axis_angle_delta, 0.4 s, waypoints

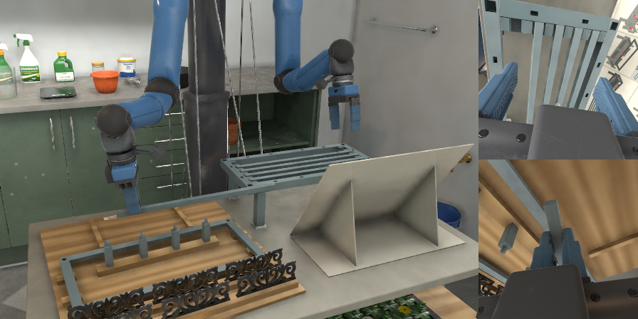R 426 -496 962, 7 13 -99, -91 41 -1, 13. L 446 174 1073, 25 -5 -97, 95 -17 26, 94. Base. Camera 1412 -827 1492, -78 50 -37, 53 85 2

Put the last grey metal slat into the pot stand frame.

right position: -2.2 13.9 4.3; rotation: -0.55 -0.02 -0.84 4.0; gripper: 0.0
left position: 0.0 0.0 0.0
base: 0.0 0.0 0.0
